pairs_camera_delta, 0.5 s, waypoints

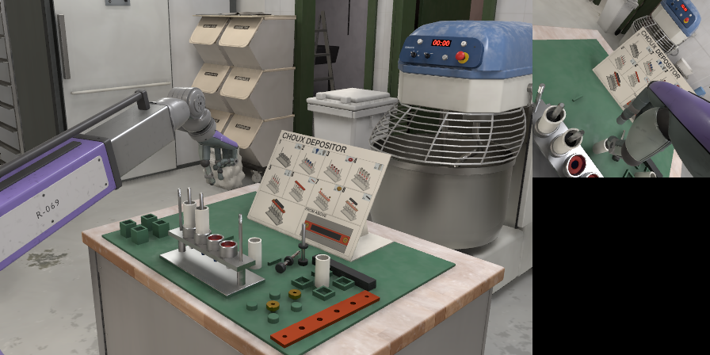R -121 -1 1344, 4 96 29, 50 -27 82, 7, tips 15 29 122, 15 66 123, 6 36 87, -8 31 78, -18 32 70. Base. Camera 1550, 0 -95 -30

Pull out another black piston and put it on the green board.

position x=-40 y=+19 z=+6 rotation rx=+0.6 ry=+15.8 rz=+7.7 grip=+1 thumb thumb_x=+0 thumb_y=+0 thumb_z=+0 index index_x=+0 index_y=-1 index_z=+0 middle middle_x=-1 middle_y=+0 middle_z=+0 ring ring_x=+0 ring_y=+0 ring_z=+0 little little_x=+1 little_y=-1 little_z=+1 | base forward=+0 left=+0 turn_left=+0.0
